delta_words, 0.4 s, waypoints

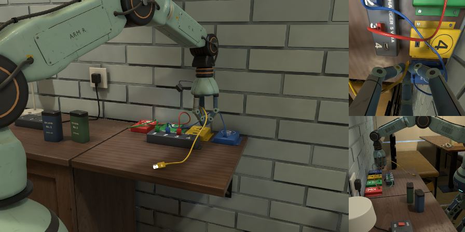R 108 283 984, 4 100 -9, 76 2 66, 0, tips 0 -10 146, 7 6 146, -3 2 145. Base. Camera 1159, 0 26 97, 100 -1 0

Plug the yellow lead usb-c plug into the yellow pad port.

R left 10 down 15 away 15 tipnear 1 ccw 2 tipright 1t500507497i494495496m504497497 B499500500
